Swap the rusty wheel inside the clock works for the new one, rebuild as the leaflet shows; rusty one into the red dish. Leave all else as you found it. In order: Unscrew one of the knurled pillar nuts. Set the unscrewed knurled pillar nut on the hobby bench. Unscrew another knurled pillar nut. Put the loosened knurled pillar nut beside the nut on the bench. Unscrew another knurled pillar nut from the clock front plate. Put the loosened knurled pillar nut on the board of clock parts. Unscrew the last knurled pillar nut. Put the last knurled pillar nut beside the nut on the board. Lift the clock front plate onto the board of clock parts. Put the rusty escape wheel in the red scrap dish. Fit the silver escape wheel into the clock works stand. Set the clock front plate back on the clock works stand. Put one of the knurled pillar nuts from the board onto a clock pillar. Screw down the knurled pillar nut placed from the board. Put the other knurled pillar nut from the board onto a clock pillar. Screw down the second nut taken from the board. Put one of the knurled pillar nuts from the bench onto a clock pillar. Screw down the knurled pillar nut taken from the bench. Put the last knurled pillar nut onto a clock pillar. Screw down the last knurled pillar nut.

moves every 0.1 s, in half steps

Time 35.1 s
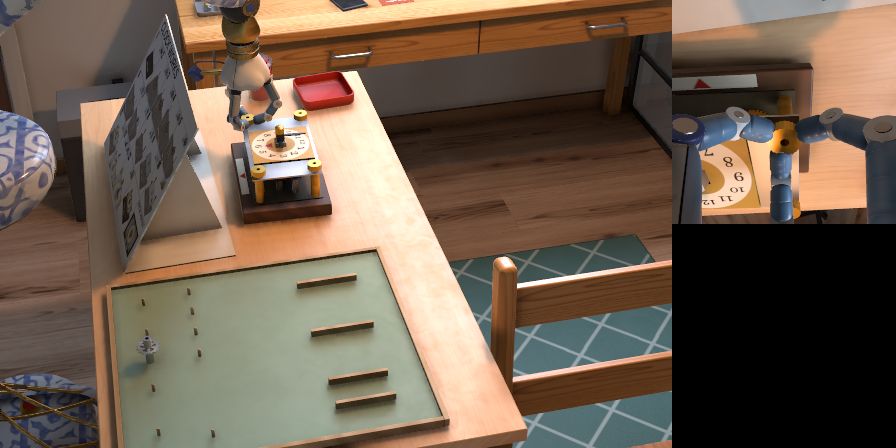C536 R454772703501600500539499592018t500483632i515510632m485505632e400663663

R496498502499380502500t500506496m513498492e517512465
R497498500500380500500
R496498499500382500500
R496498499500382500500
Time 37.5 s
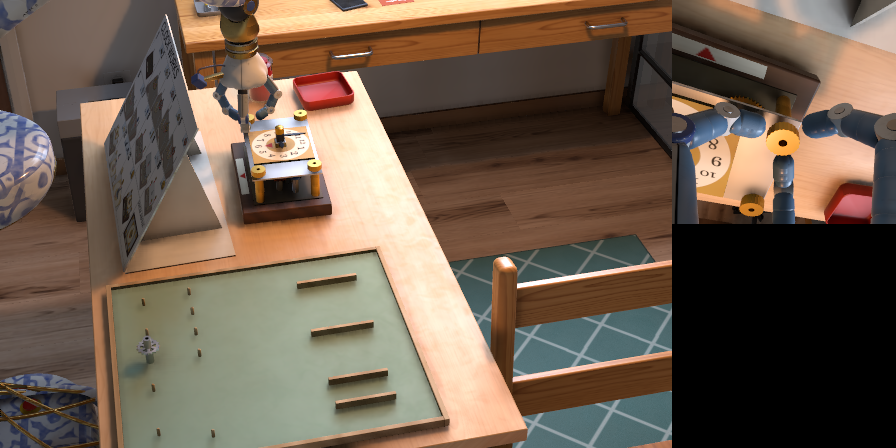C536 R453772704501600500512500599034t500476632i521512632m478513632e401663661

R500498500500620500500
R500498500500620500500m501500500
R498500499502618501500
R498500499502618501500
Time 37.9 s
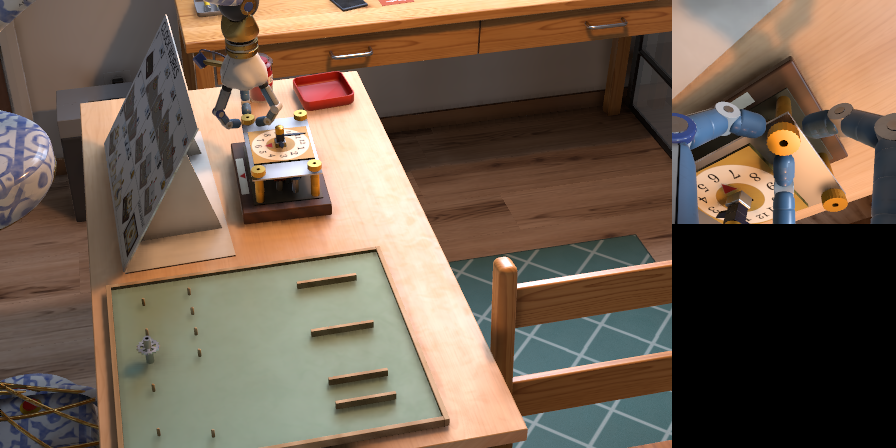C536 R453772703500600500585500552033t500476633i521512632m479513633e398662667

R500500500500618500500
R500500500500618500500
R498500499500618500500
R498498499500618500500
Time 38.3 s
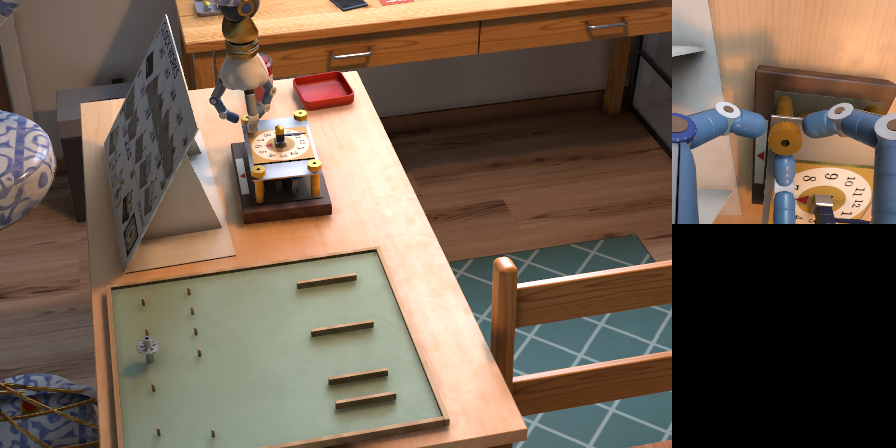C536 R453772703500600500594500466033t500476633i521512632m479513633e394661674

R500498500500618500500
R500500500500620500500
R500500500500618500500
R500500500500618500500
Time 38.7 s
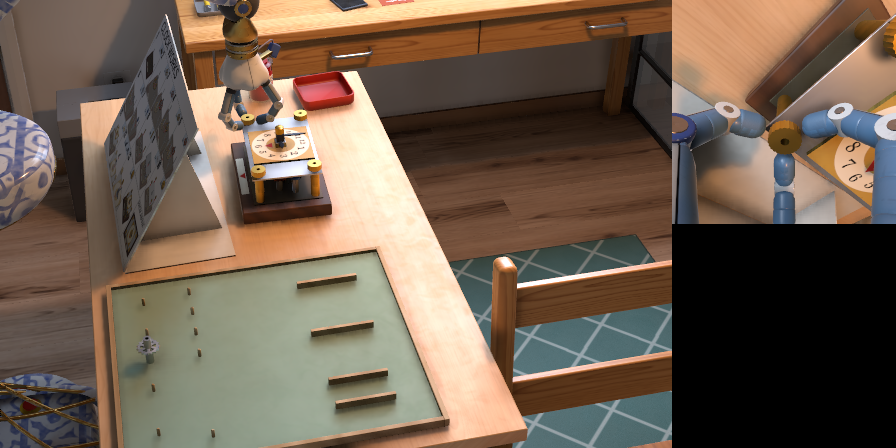C536 R453772703500600500532500405033t500476633i521512632m479513633e390662681

R500500500500618500500
R500500500500618500500
R500500500500618500500
R500500500500612500500
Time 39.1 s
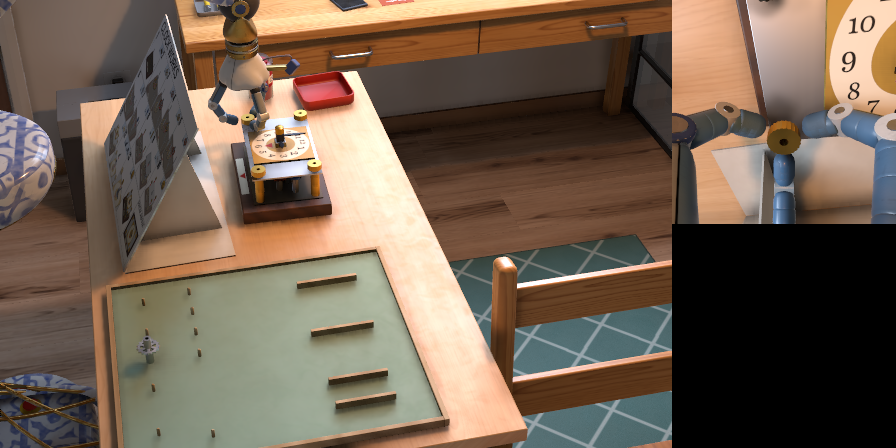C536 R453772704500600501446501416033t500476633i521512632m479513633e387664688

R500500500499568502500
R500500500497524500500
hold
hold
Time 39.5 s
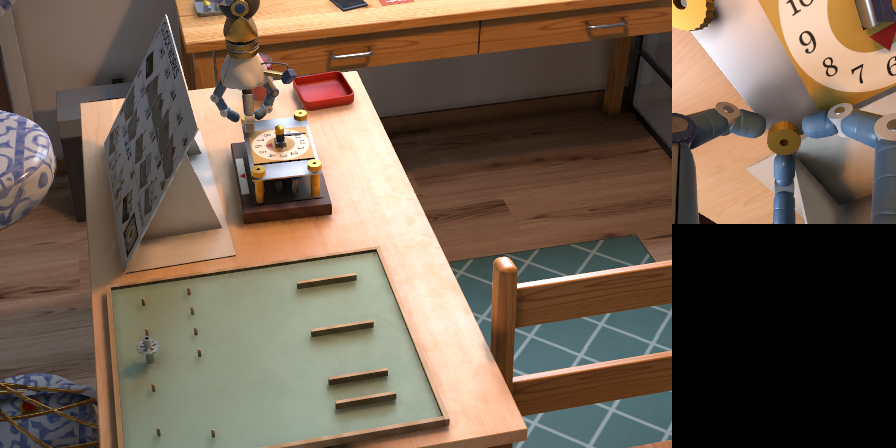C536 R453772704500600500423500436033t500476633i521512632m479513633e386666690

Rt500503500i498499500m503498500
Rt500505500i496498500m504497500
R498500499m504497500
Rt500504500i496498500m505497500
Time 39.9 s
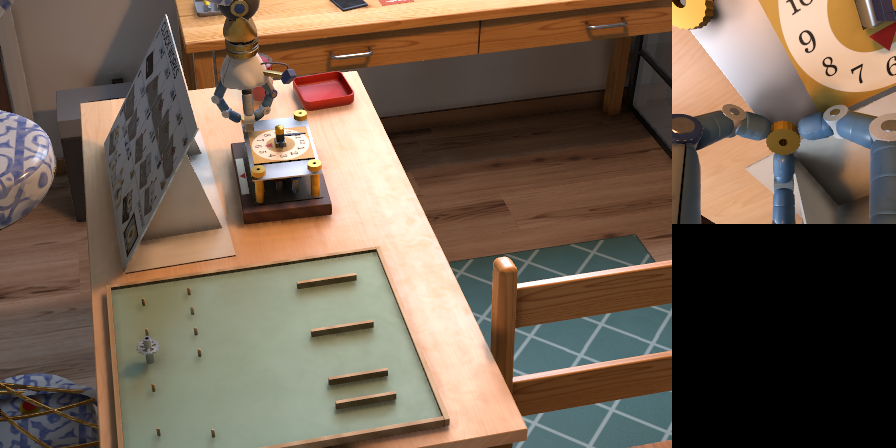C536 R453772704500600500423500436025t500480633i518511632m482510633e386665690

R500500500t500503500i496497500m505497500
Rt500498500i496497500m505497500
Rt500499500i500499500m501499499
Rt500503498i496498497m505497496
Rt500507496i492495494m509495493
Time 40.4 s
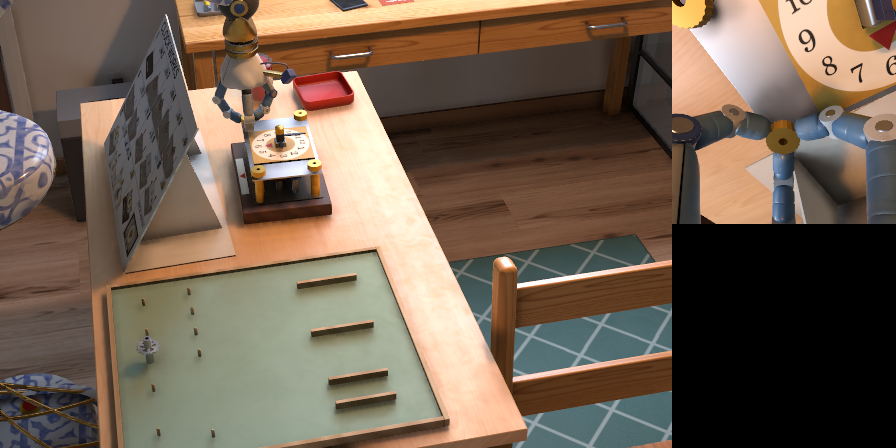C536 R453772704500600500423500436022t500480633i516509633m484509634e386665690

Rt500509495i488494492m513493491
R500500500500492500500i489494493
R500498500500450500500t500506497i491495495m510495494
R501498498500406500500t500504498i493496496m508496495
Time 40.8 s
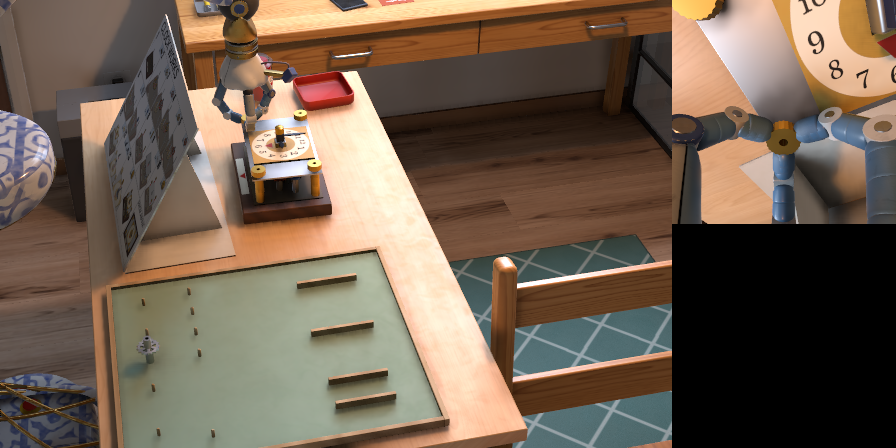C536 R453772704500600499434500425019t500482632i515509632m486508632e386665689

R500498500502386501500i493495495
R500498500502380501500t500506496i492494494m510495493
R502498501500380500500i491494493m511494492
R502498501500380500500t500507496i490493493
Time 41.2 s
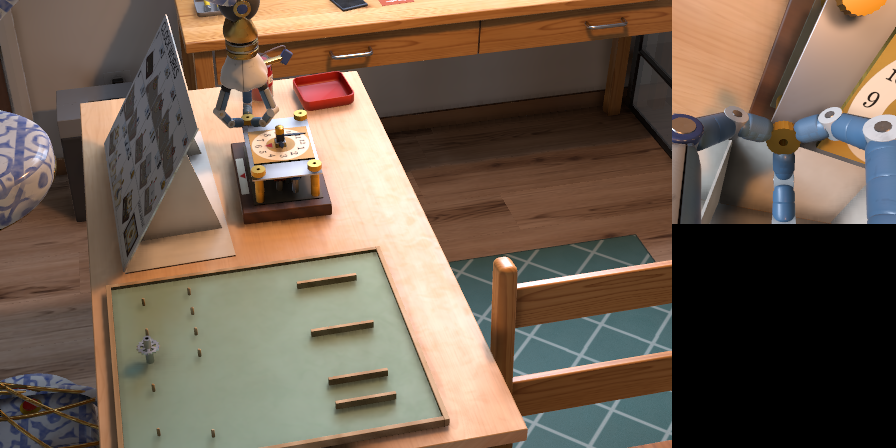C536 R453772703500600500516500401019t500482632i515509632m486508632e390663683

R500498503500382500500
R500498503500380500500
R499498502500380500500
R499498502502380501500
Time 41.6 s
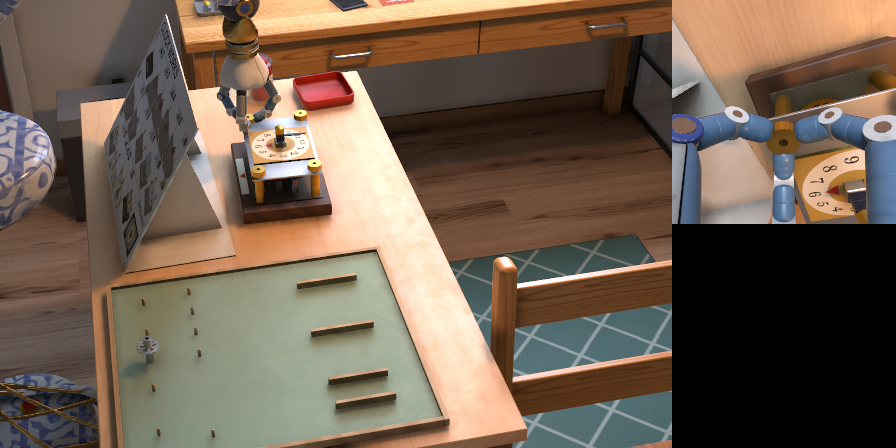C536 R453772703501600499587499451018t500482632i514509632m486508632e393661676

R497498503502380501500
R496498502500380500500
R496498502500382500500
R496498502499380502500
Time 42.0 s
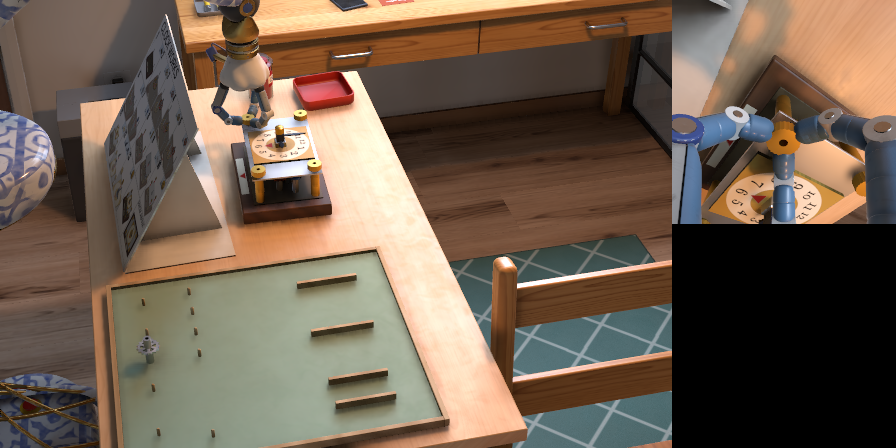C536 R454772703501600500592499538018t500482632i514509632m485508632e397661669

R496498502499382502500
R496498499500382500500
R496498499500380500500
R496498499500380500500e518510463
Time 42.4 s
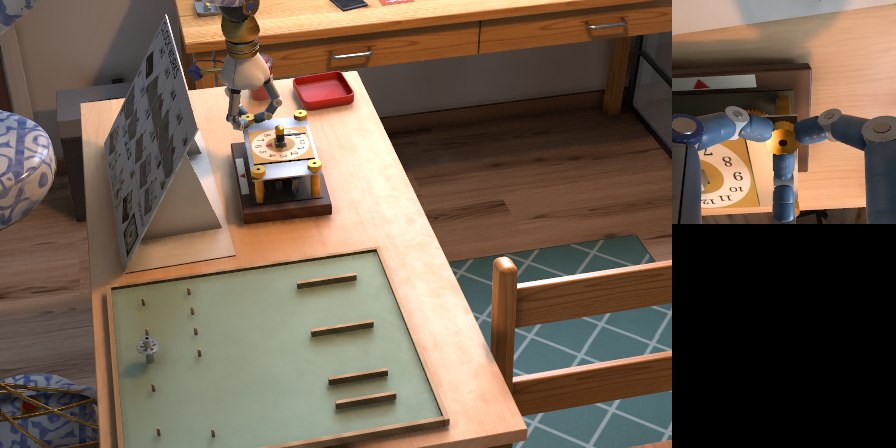C536 R453772704501600500528500596018t500482632i513509631m485508632e400663663

R496498499500382500500
R497498497500382500500
R498500499499380502500i493492494m512495492
R498500499499380502500
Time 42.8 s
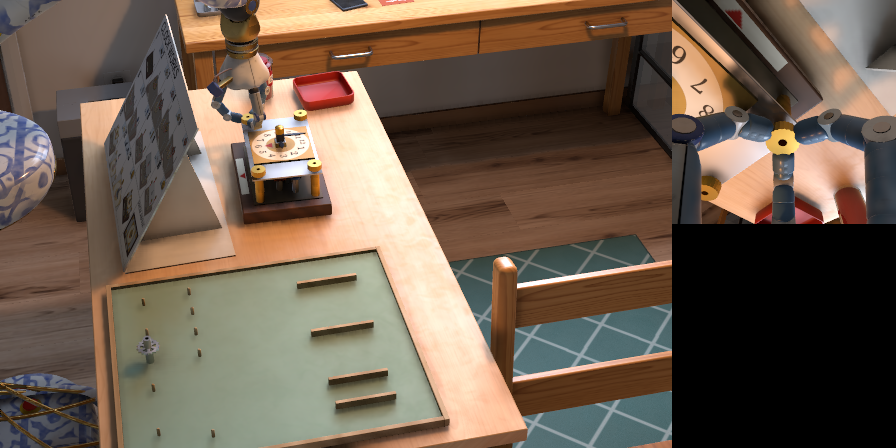C536 R453772704500600500442500582018t500482632i514509631m486508632e404666656

R498498499500382500500
R498500499500382500500
R498500499500380500500
R500498500500388500500
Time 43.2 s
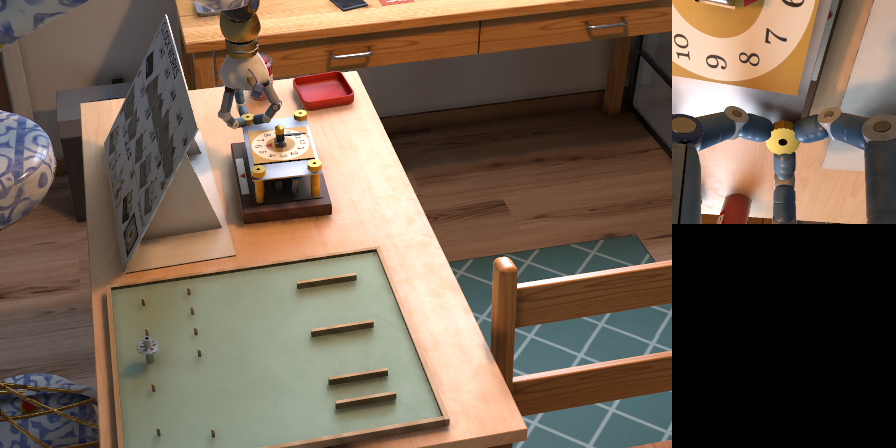C536 R453772704500600500400500506018t500482632i514508632m486509632e407669650

R500498500500430500500
R500500500501476498500
hold
Rt500506496i493494495m508495494
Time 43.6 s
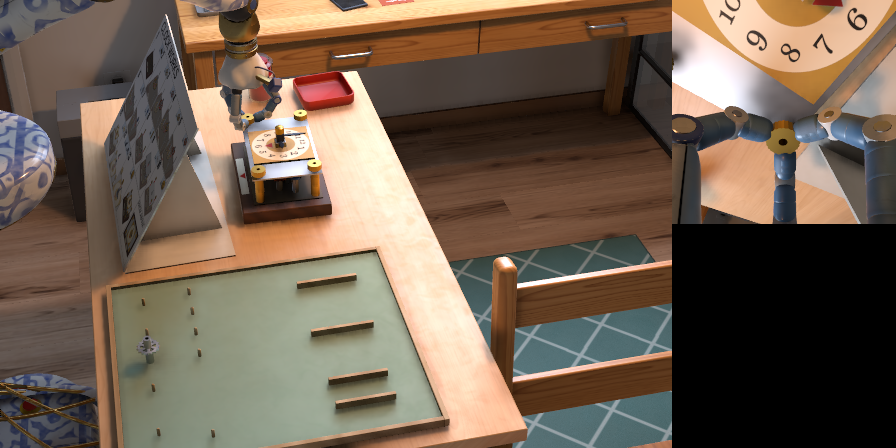C536 R453772704501600500403501475018t500482632i515508632m487509632e407671648

Rt500503498i496496497m505497497
R501498498500502500500t500501499i498499499m502499499
R501498498500512500500t500499500i500499500m500501500
R501500498500552500500t500499500i501500500m500501500
R500500500502596501500t500498500i502501500m499501500
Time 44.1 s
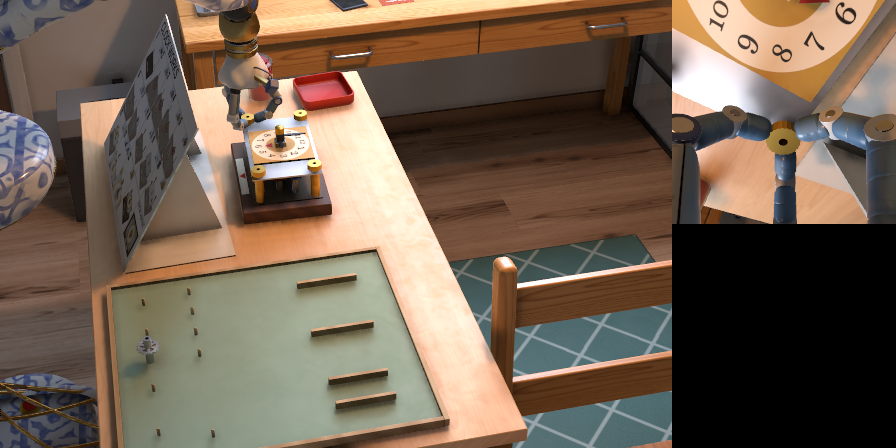C536 R453772704501600500400501492022t500480632i516509632m485510633e407670649

R500500500502616501500t500498500m498500500
R500500500500620500500t500495500i504503500m494502499
R500498500499620502500t500496500i504503500e489486525
R500498500500620500500m496502500
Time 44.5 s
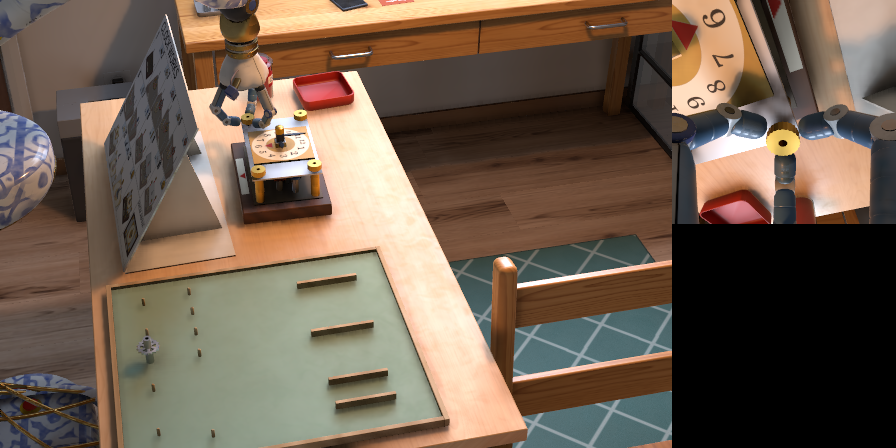C536 R453772704500600500430500572030t500476632i519511632m481512632e404666655

R500500500500618500500
R499498502500616500500
R498498499500620500500
R498500499500620500500
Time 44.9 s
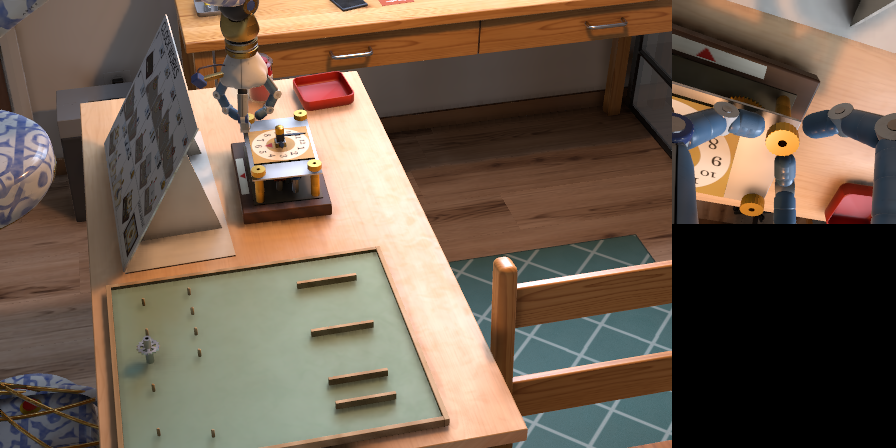C536 R453772703501600500513500599033t500475632i521512632m480513632e401663661

R500500500500618500500
R500500500500616500500
R500500500500618500500
R498498499500620500500
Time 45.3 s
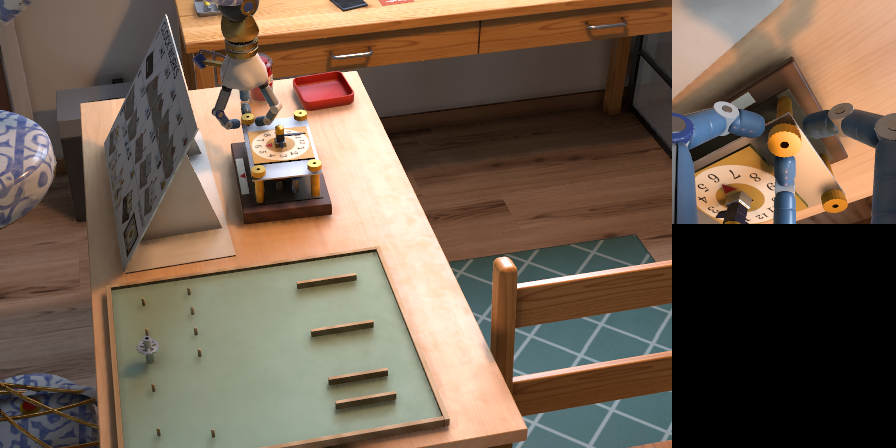C536 R453772703500600500585500553033t500475632i521512632m480513632e397662668

R500498500500620500500
R500500500501618498500
R500500500501618498500
R498498499500620500500
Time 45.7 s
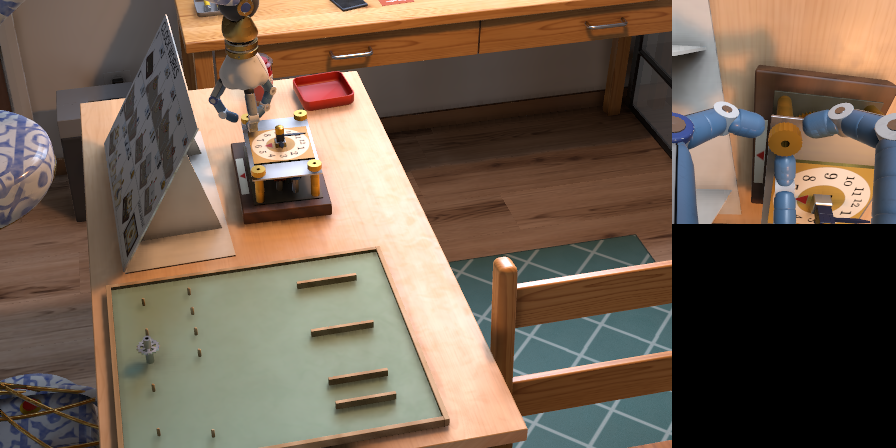C536 R453772703500600500594500467033t500475632i521512632m480513632e394661675

R498500499500618500500
R500500500500616500500
R500500500500618500500
R500500500500612500500
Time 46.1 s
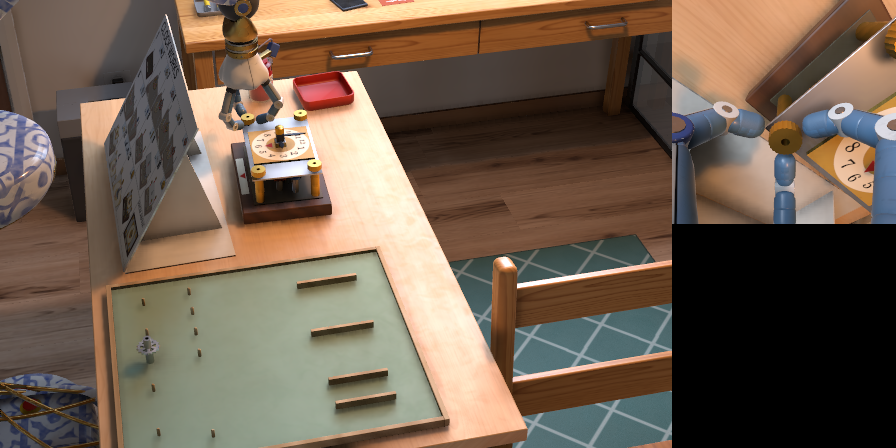C536 R453772703500600500533500406033t500475632i521512632m480513632e390662681

R500500500500570500500
R500500500500524500500
hold
hold
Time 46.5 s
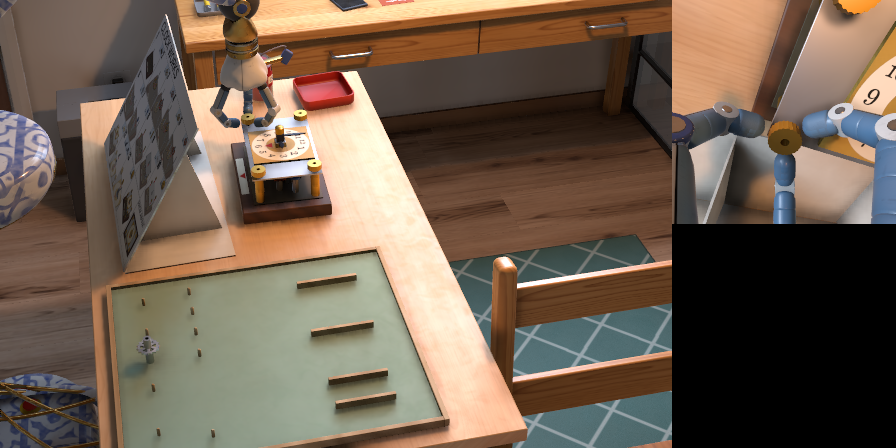C536 R453772703500600500502500400033t500475632i521512632m480513632e389663684

Rt500504500i498499500m502498500
Rt500506500i496498500m504497500
hold
Rt500504500i496497500m504497500
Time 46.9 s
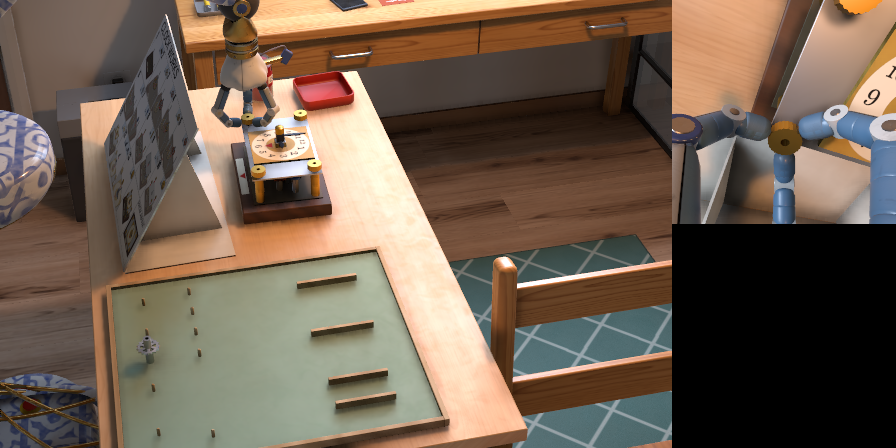C536 R453772703500600500502500400024t500480632i518511632m483510632e389663684

Rt500503500i496497500m504497500
Ri496497500m504497500
R500500500500492500500t500499500i499500500m501500500
R500500500500450500500t500502498i495497497m505498497
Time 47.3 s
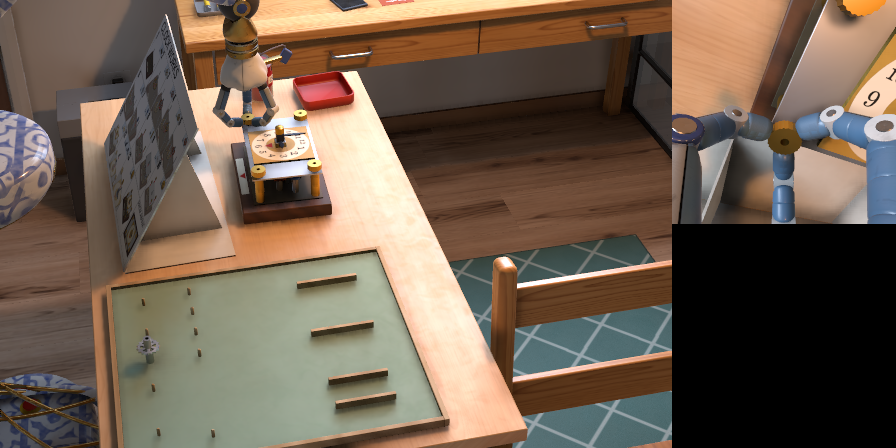C536 R453772703500600500509500400021t500481633i516510633m484509633e389662684

R500500500500406500500t500505496i491495493m509495493
R500500500500384500500t500508495i489492491m512494491
R500498500500380500500m511495492
R499496502500382500500t500506497i490493493
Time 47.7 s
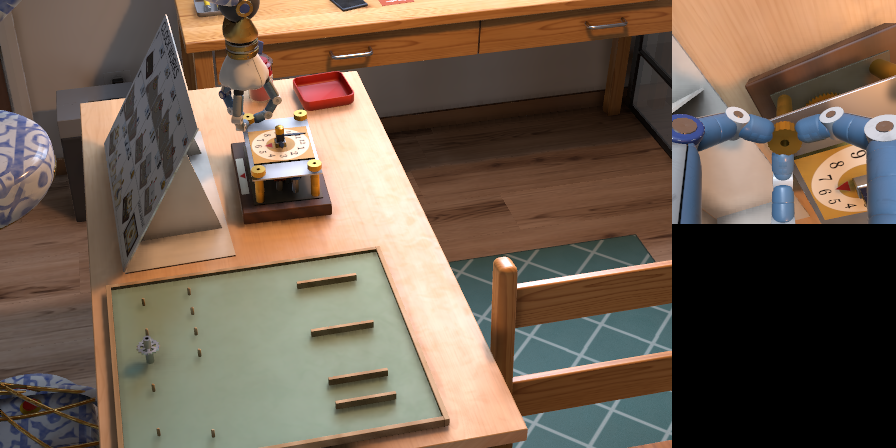C536 R453772703500600500581500442018t500483631i515510632m485507632e392661678

R499496502500380500500
R499496502500380500500
R499496502500380500500i490492493m511496493e520502461
R497498503500382500500
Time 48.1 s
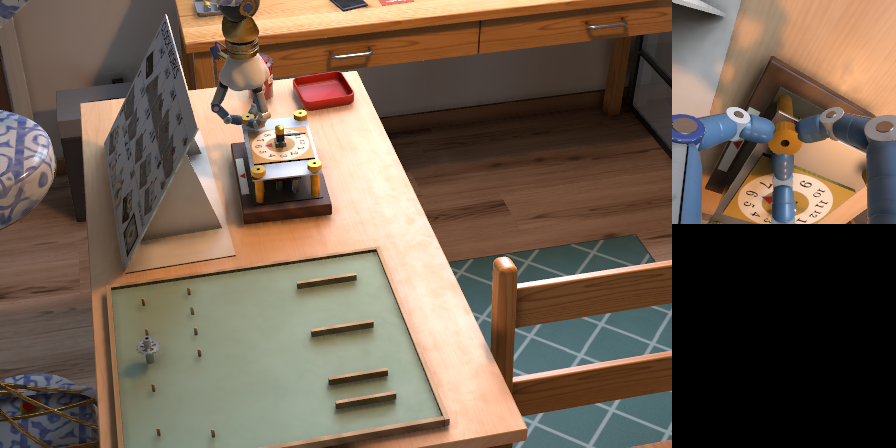C536 R453772703501600500596500527018t500483631i515510632m485507632e396661670

R497498503500382500500
R496496502500380500500
R496496502500380500500
R496496502499380502500
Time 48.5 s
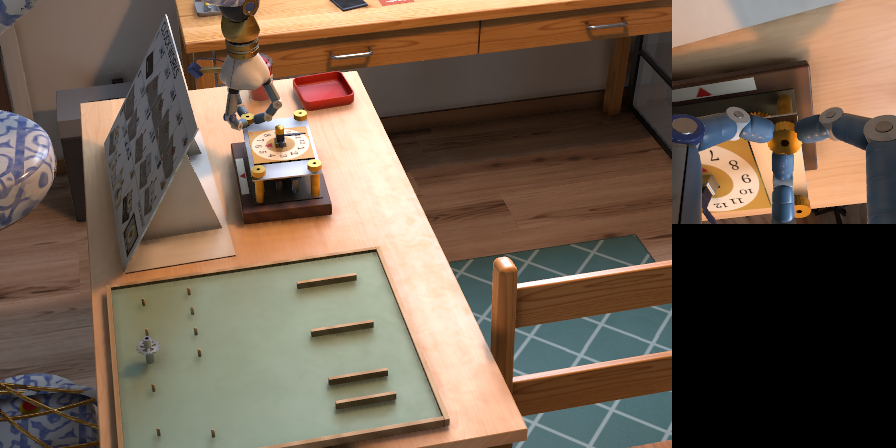C536 R454772703501600500549499587018t500483631i515509632m485508632e399662663

R496496502499380502500
R494498500500380500500
R496496499500382500500
R496498499500382500500
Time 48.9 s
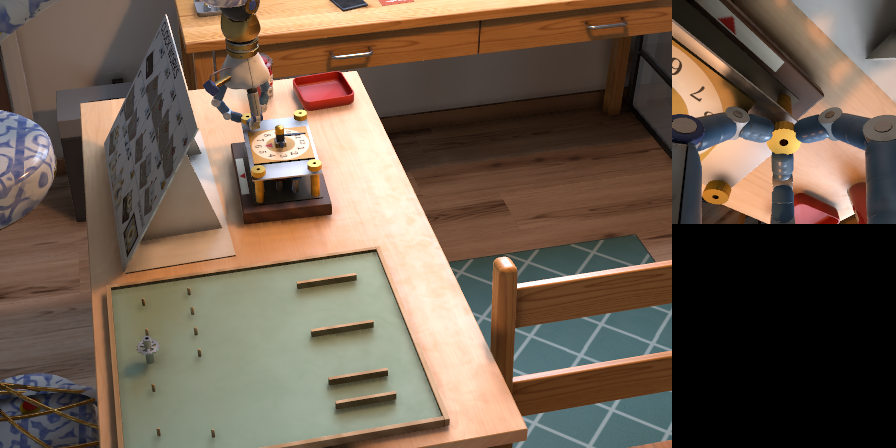C536 R453772704501600500452500588019t500483632i515509632m485507632e403665657

R496498499500382500500
R497498497500380500500
R497500497499380502500
R498500499500380500500
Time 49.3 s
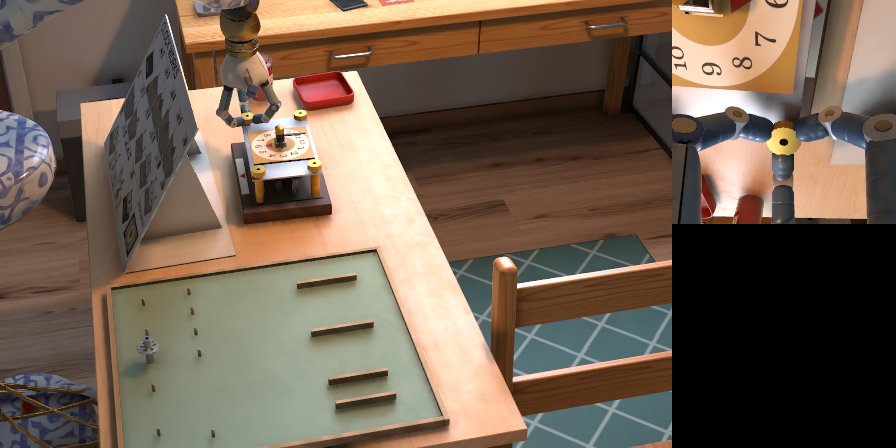C536 R453771704500600500401500517018t500482632i516508632m486507631e406668651

R498500499500390500500i491493493m511497494
R498498499500432500500
R498496499500476500500
hold
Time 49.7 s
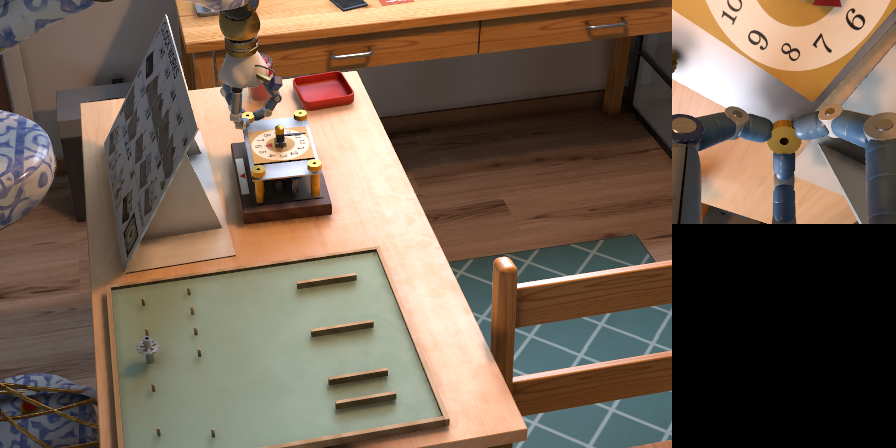C536 R453771704500600500403500475018t500482632i517507632m487508631e407670648

R498496499t500507496i489494493m509497495
hold
hold
R499478504500508500500t500506496i488495493m507496496
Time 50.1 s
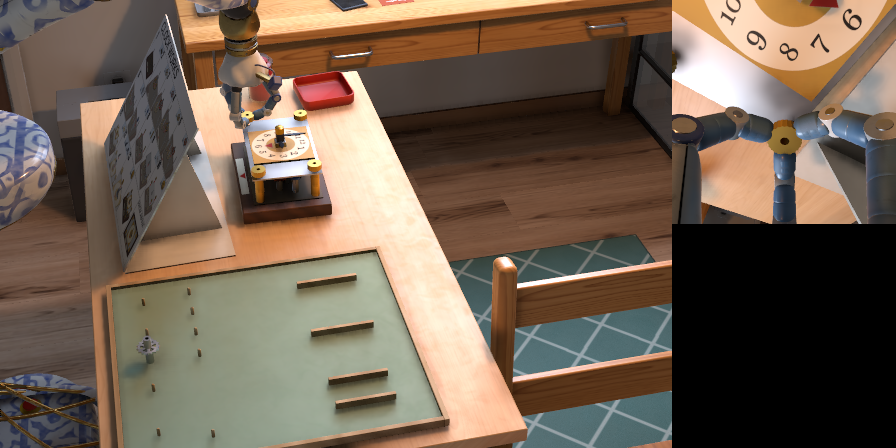C536 R453770704500600500403500476018t500482632i517507632m487508631e407670648

R498456514500522500500
R498462548500550500500i490495494m506497497
R496482585500578500500t500505497
R488500607500590500500
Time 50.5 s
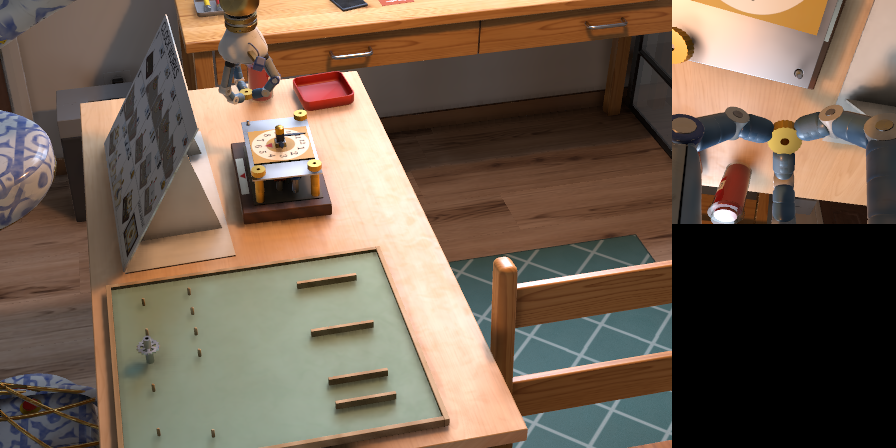C536 R452764717500600500402500519018t500482631i516508632m486508632e405668656

R478512607500592500500
R466518602500594500500i491495494e484526584
R454520597501594498500e479520574
R442526590501594498500
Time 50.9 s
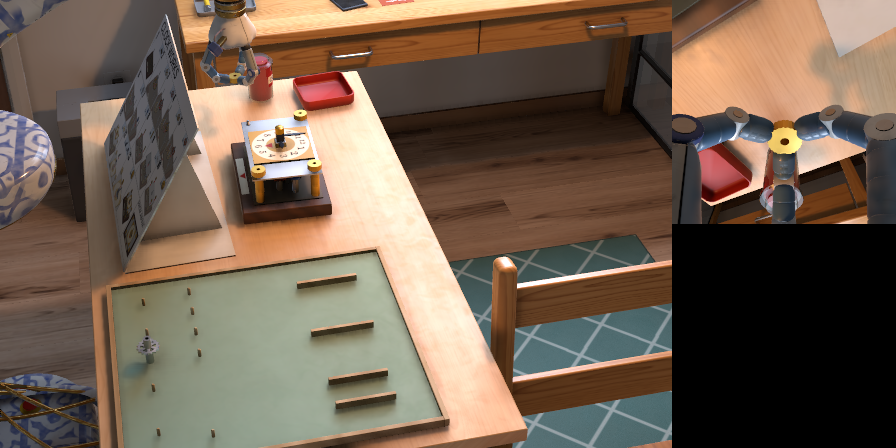C536 R444768739500600500438500578019t500482631i516508632m486508632e402673675

R432532584501594498500t500504498
R426538571500592500500
R419544562500592500500
R416550550501592498500
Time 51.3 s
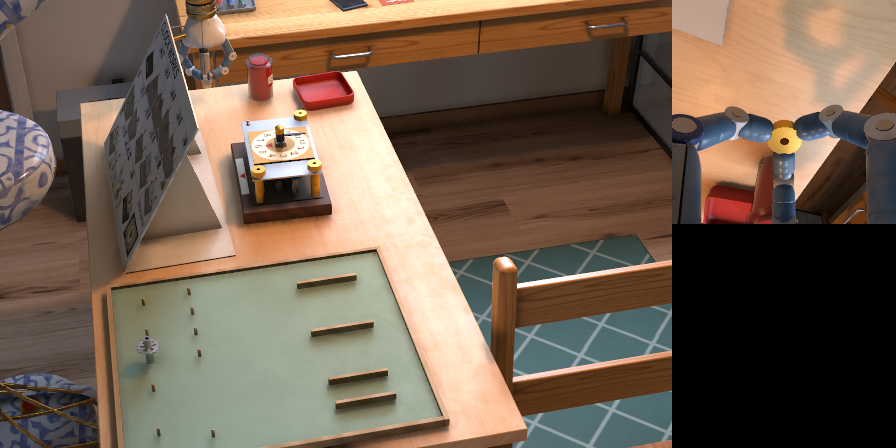C536 R427778753500600500502500600019t500482632i516508632m486508632e393676690

R421554538501592498500
R447558523502586501500
R474560512502574501500
R492548504500544500500
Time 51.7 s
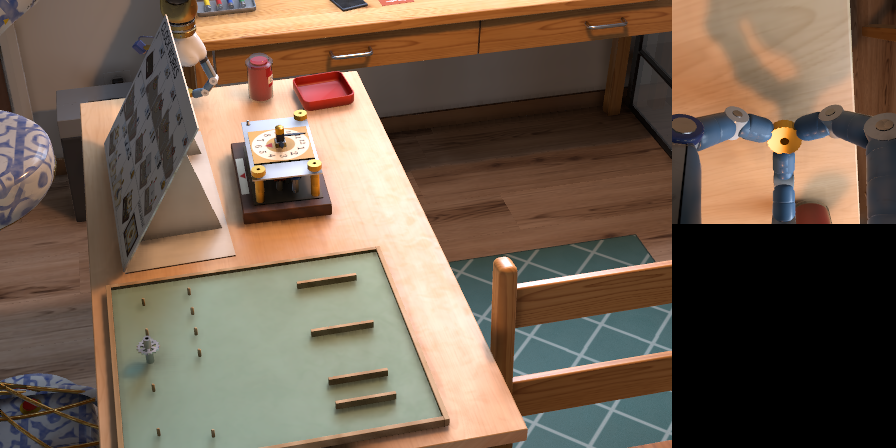C536 R417790758500600500557500582019t500482632i516508632m486508632e387679699

R497532500
R500514500
hold
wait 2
R498500499
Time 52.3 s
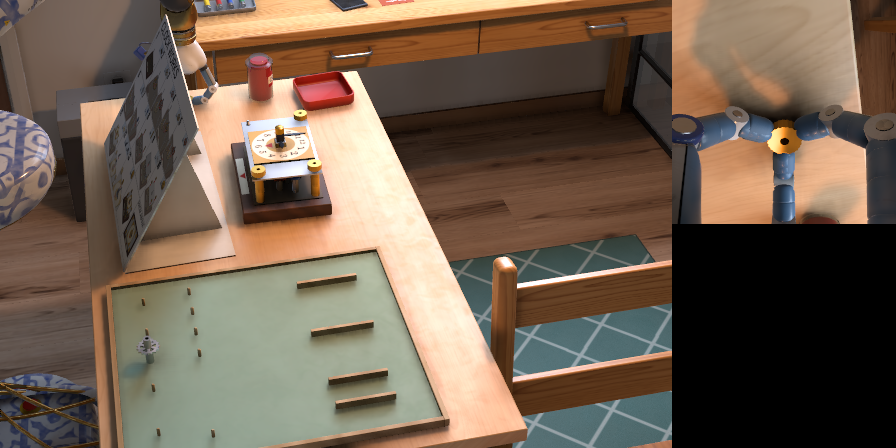C536 R417793758500600500559500581019t500482632i516508632m486508632e387682700

R498504499
hold
R500502500
R500500500
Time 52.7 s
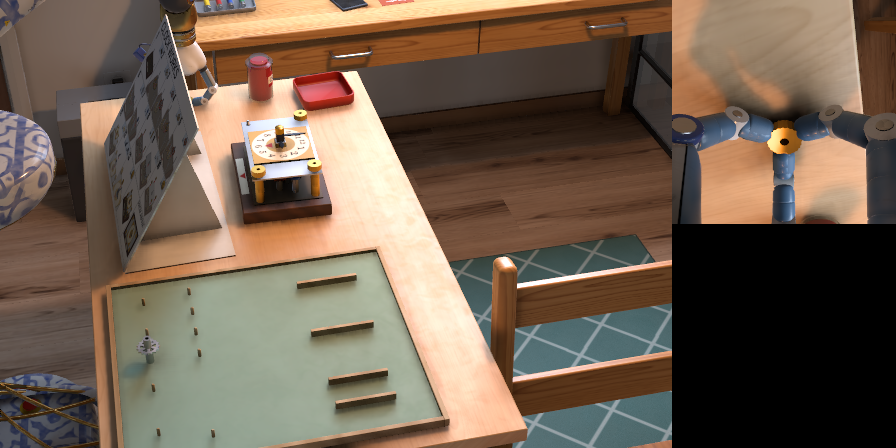C536 R417794758500600500559500581019t500482632i516508632m486508632e387682700

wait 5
Rt500503498i494497496m504498498
Rt500501499i498499499m501500499
Rt500499500i501500500m499500500
Rt500498500i501501500m499501500
Rt500498500i501501500m498501500
Rt500497500i502501500
Rt500495500i504503500m494504500
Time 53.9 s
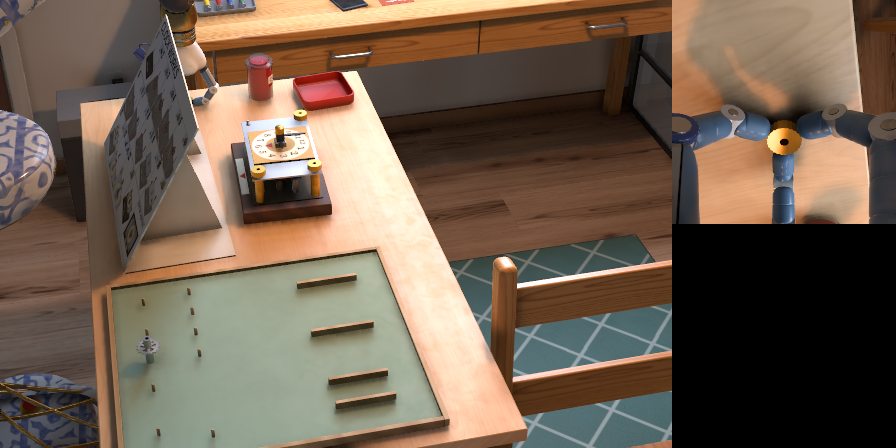C536 R417794758500600500559500581025t500479632i519510632m484509632e387682700

hold
Rt500497501
Rt500499501
R500494500500502500500
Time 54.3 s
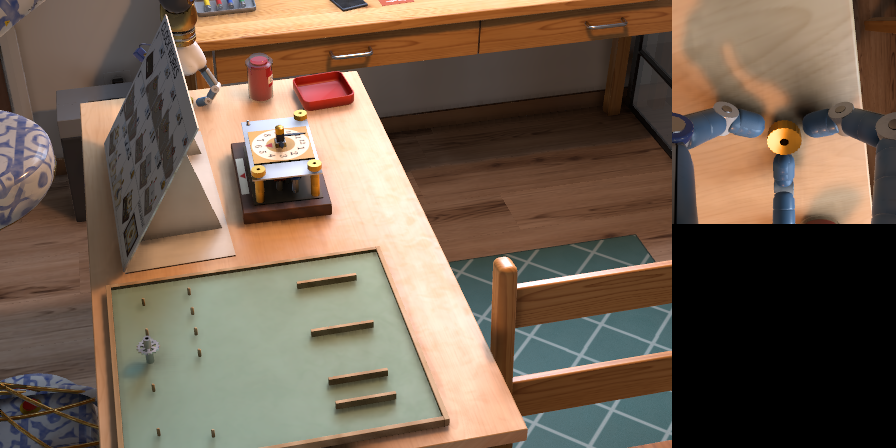C536 R417794758500600500559500581034t500475633i522512632m479512632e387682700

R500474500500510500500
R505450497500526500500
R522430492500558500500
R543424489500586500500
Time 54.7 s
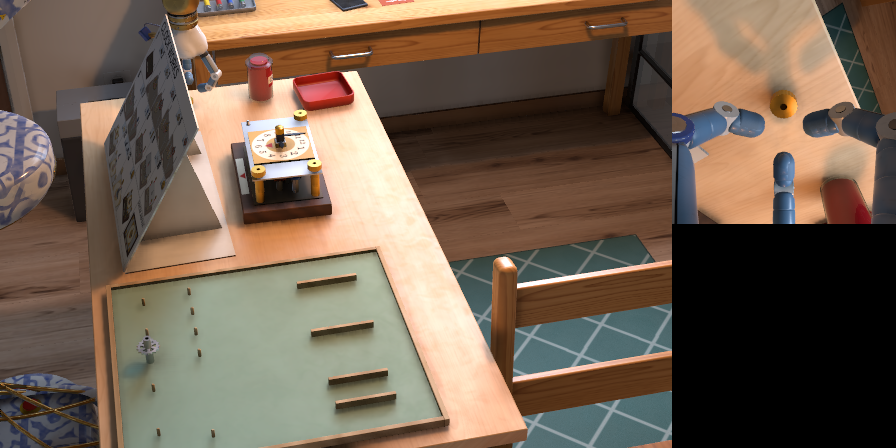C536 R420782757501600500581500558034t500475633i522512632m479512632e385676699

R565428485500598500500
R582440478500600500500
R587450472500598500500
R588456467500598500500
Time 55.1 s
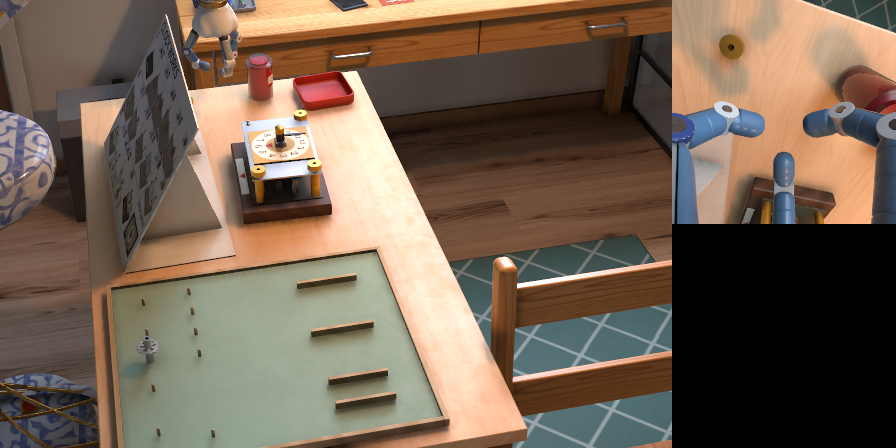C536 R438769752500600500599500487034t500475633i522512632m479512632e386675697

R589462460500598500500
R587468453500598500500
R583474445500600500500
R579480438500598497500
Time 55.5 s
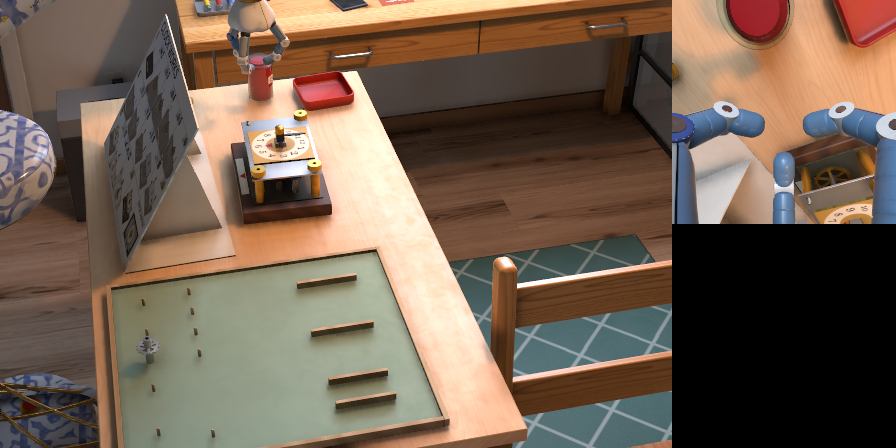C536 R456763741499600500564500423034t500475633i522512632m479512632e393681693

R575484430500598497500
R570488423500598500500
R561496418500598500500
R553502416500598500500
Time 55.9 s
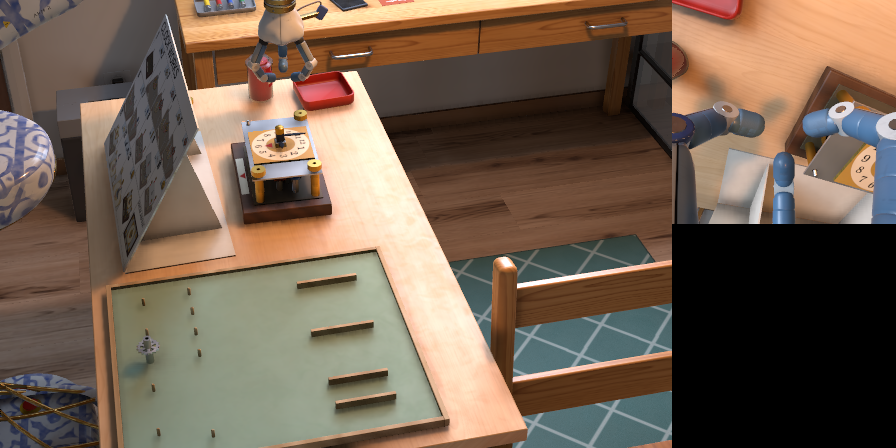C536 R470761724499600500495500400034t500475633i522512632m479512632e399685687

R543506416498598499500
R536512420498598499500
R526518438500600500500
R514520462500586500500
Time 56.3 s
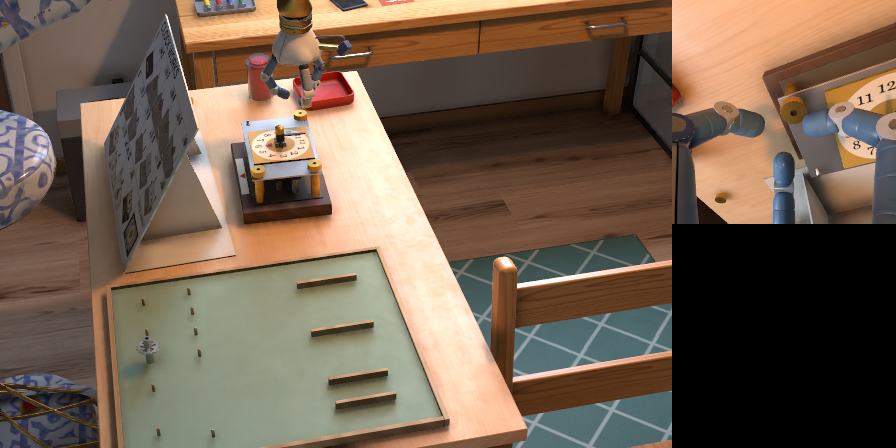C536 R477764709499600500429500429034t500475633i522512632m479512632e403685681

R506512481498548499500
R500502494498516499500
hold
R500500500
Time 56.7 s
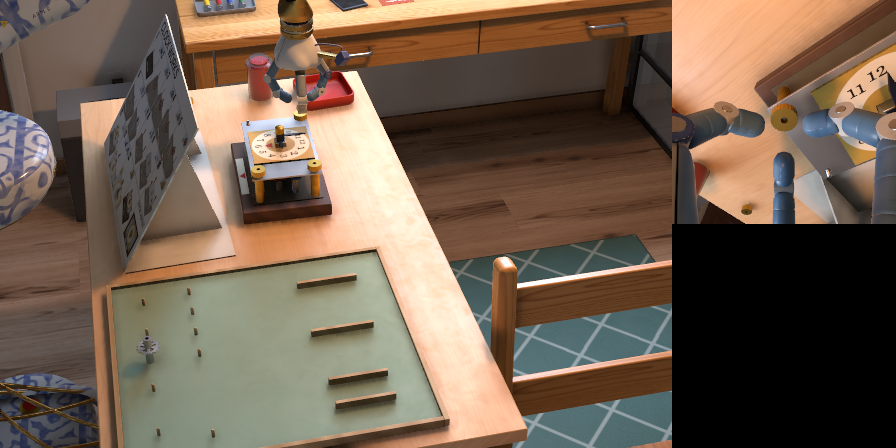C536 R478765708500600500420500440034t500475633i522512632m479512632e403685681

R500506500500498500500
R501520498
R501530498
R501532498
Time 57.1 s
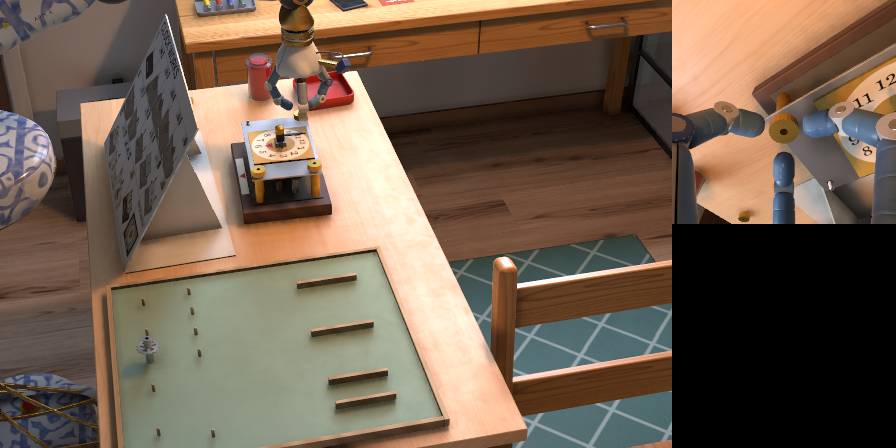C536 R478770708500600500420500440034t500475633i522512632m479512632e404687681

R500528500
R500514500
hold
hold
hold
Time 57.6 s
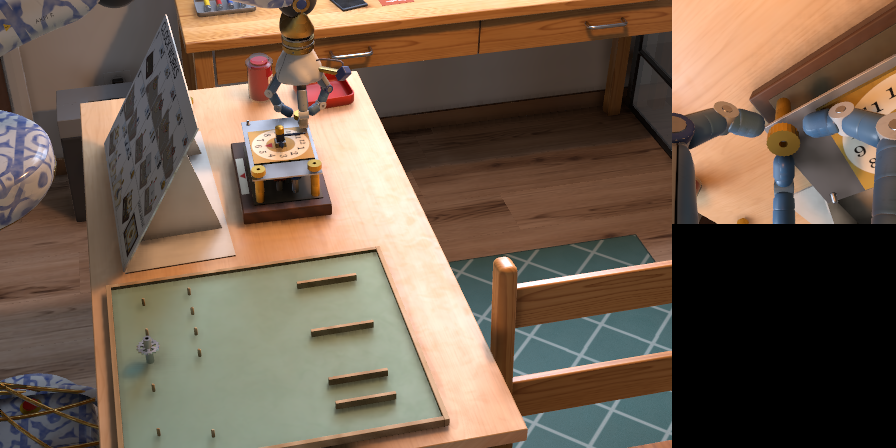C536 R478772708500600500420500440034t500475633i522512632m479512632e404689681

Rt500502500i499500501
Rt500506500i496498501m504498501
hold
Ri495498500m504498500
Rt500503500i495497500m505497500
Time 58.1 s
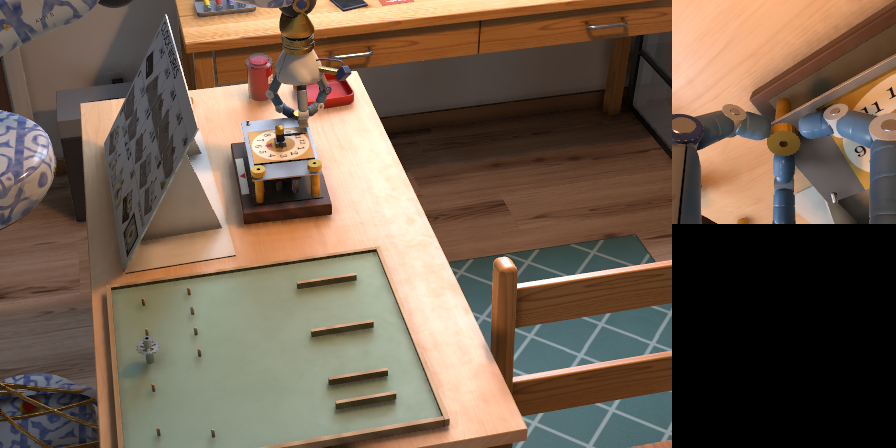C536 R478772708500600500420500440025t500480633i518510633m482511633e404689681

Rt500503500i495497500m505497500
Rt500503500i495497500m500500499
Rt500500499i498499498m502499498
Rt500503497i494497495m507496495
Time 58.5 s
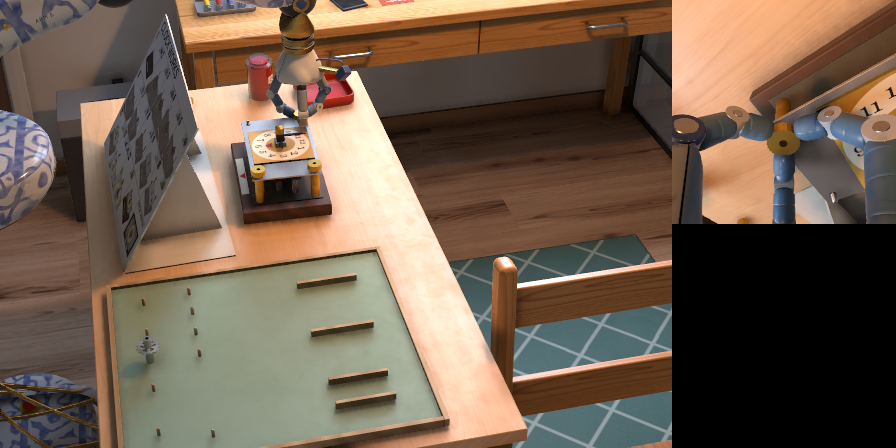C536 R478772708500600500420500440021t500482633i515509633m483510633e404689681

Rt500505496i491495493m511494494
R500500500500498500500m510494494
R500498500500464500500
R500498500500416500500t500505497i490495494m510494494
